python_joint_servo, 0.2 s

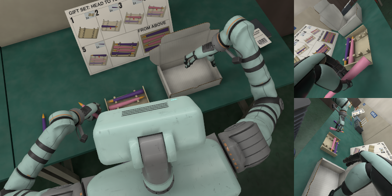R joints 27 46 13 116 135 -135 18, 407 -290 200, 0 0 -100, 35 94 0, 81, tips 13 -10 103, 18 89 104, 3 89 105. L joints 24 51 -32 126 68 -70 20, 409 141 60, 11 -6 -99, -59 80 -11, 11, tips 12 -28 105, 17 -51 106, 4 -52 105. Torso joints 249. Base. Camera -60 24 1065, 42 -9 -90, -32 -95 -5
right.servo_j([0.477, 0.799, 0.225, 2.029, 2.359, -2.350, 0.319])
right.gripper.move(0.081)
right.move_thumb(0.013, -0.010, 0.103)
right.move_index(0.018, 0.089, 0.104)
right.move_middle(0.003, 0.089, 0.105)
left.servo_j([0.412, 0.886, -0.551, 2.200, 1.193, -1.218, 0.356])
left.gripper.move(0.011)
left.move_thumb(0.012, -0.028, 0.105)
left.move_index(0.017, -0.051, 0.106)
left.move_middle(0.004, -0.052, 0.105)
torso.move(0.249)
base.move(0.000, 0.000, 0.000)

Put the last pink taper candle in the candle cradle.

right.servo_j([0.477, 0.799, 0.226, 2.029, 2.359, -2.350, 0.318])
left.servo_j([0.383, 0.685, -0.589, 2.266, 0.866, -1.417, 0.726])
left.gripper.move(0.000)
left.move_thumb(0.014, -0.042, 0.100)
left.move_index(0.017, -0.040, 0.102)
left.move_middle(0.004, -0.048, 0.103)
